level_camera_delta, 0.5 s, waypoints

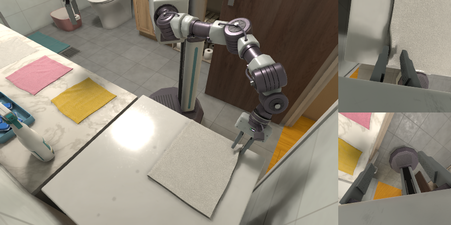R -464 463 1001, 0 100 0, -18 0 98, 104. L 257 664 365, -33 90 -30, -82 -11 56, 27. Camera 1540, 0 77 64, 100 0 0

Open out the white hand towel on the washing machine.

R500500501500500500500 L462446428481477498511
